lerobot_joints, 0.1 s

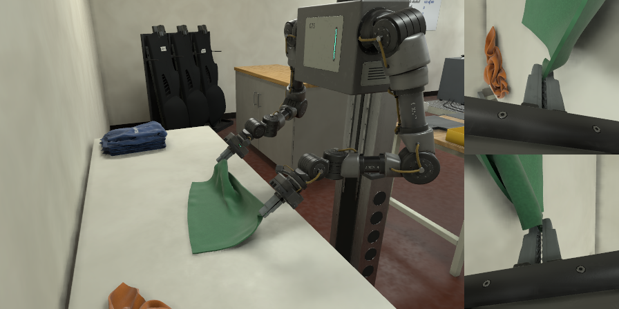R joints -16 23 -29 112 26 -40 -76, 430 -259 907, 79 0 -61, 61 0 79, 4. L joints -14 15 -36 111 37 -41 -87, 427 197 907, 79 0 -62, -62 -1 -79, 3. Torso joints 939. Base. Camera 797 997 1446, -30 -88 -36, -94 33 -2
{"right_j1.pos": -16.3, "right_j2.pos": 23.3, "right_j3.pos": -29.2, "right_j4.pos": 112.4, "right_j5.pos": 25.7, "right_j6.pos": -40.4, "right_j7.pos": -75.6, "right_grip.pos": 4, "left_j1.pos": -14.4, "left_j2.pos": 15.1, "left_j3.pos": -35.7, "left_j4.pos": 111.2, "left_j5.pos": 36.7, "left_j6.pos": -40.7, "left_j7.pos": -86.6, "left_grip.pos": 2, "t1.pos": 939.4, "forward.pos": 0.0, "left.pos": 0.0, "turn_left.pos": 0.0}

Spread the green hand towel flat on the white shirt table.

{"right_j1.pos": -19.4, "right_j2.pos": 23.5, "right_j3.pos": -29.8, "right_j4.pos": 110.4, "right_j5.pos": 26.1, "right_j6.pos": -36.3, "right_j7.pos": -74.5, "right_grip.pos": 0, "left_j1.pos": -17.3, "left_j2.pos": 15.2, "left_j3.pos": -36.6, "left_j4.pos": 109.2, "left_j5.pos": 37.1, "left_j6.pos": -37.2, "left_j7.pos": -85.7, "left_grip.pos": 2, "t1.pos": 939.4, "forward.pos": 0.0, "left.pos": 0.0, "turn_left.pos": 0.0}
